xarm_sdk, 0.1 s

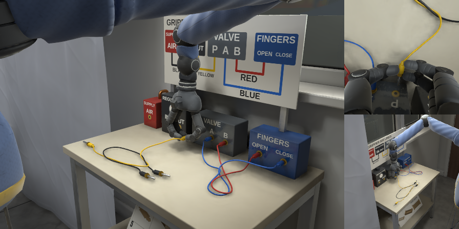R 758 -237 40, -6 2 -100, 25 97 1, 7, tips 0 -16 158, 15 14 159, -15 13 159. Camera -191 -627 447, 87 40 -29, 42 -91 -1
arm.set_servo_cartesian([757.5, -237.4, 40.4, 179.5, -3.5, 165.4])
arm.set_gripper_position(41)
arm.move_thumb(0.0, -16.4, 157.8)
arm.move_index(15.2, 13.9, 159.3)
arm.move_middle(-15.2, 13.1, 159.5)

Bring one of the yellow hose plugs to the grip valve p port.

arm.set_servo_cartesian([776.6, -245.6, 39.4, 179.5, -2.9, 165.4])
arm.set_gripper_position(0)
arm.move_thumb(0.0, -5.8, 151.9)
arm.move_index(15.2, 3.9, 155.3)
arm.move_middle(-15.2, 4.1, 155.5)
